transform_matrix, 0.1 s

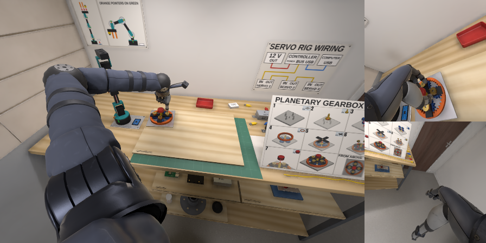R 388 -434 268, 0 0 -100, 100 0 0, 96, tips 15 -12 123, 21 106 124, 4 106 125, -13 107 122, -28 104 102. L 448 643 93, 0 0 -100, -50 -87 0, 19, tips 15 -23 124, 15 -71 125, 6 -44 74, -10 -40 66, -21 -39 60. Base. Head 52 40. Camera 103 67 547, 47 60 -64, 79 -62 0
right matrix: 0.000 1.000 0.000 0.388 1.000 0.000 0.000 -0.434 0.000 0.000 -1.000 0.268; gripper: 0.096; thumb: 0.015 -0.012 0.123; index: 0.021 0.106 0.124; middle: 0.004 0.106 0.125; ring: -0.013 0.107 0.122; little: -0.028 0.104 0.102
left matrix: 0.869 -0.495 0.000 0.448 -0.495 -0.869 0.002 0.643 -0.001 -0.001 -1.000 0.093; gripper: 0.019; thumb: 0.015 -0.023 0.124; index: 0.015 -0.071 0.125; middle: 0.006 -0.044 0.074; ring: -0.010 -0.040 0.066; little: -0.021 -0.039 0.060
base: 0.000 0.000 0.000
head: 0.905 0.696

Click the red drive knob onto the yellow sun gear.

left matrix: 0.897 -0.441 -0.001 0.448 -0.441 -0.897 0.002 0.643 -0.001 -0.001 -1.000 0.066; ring: -0.011 -0.040 0.066; little: -0.021 -0.039 0.059
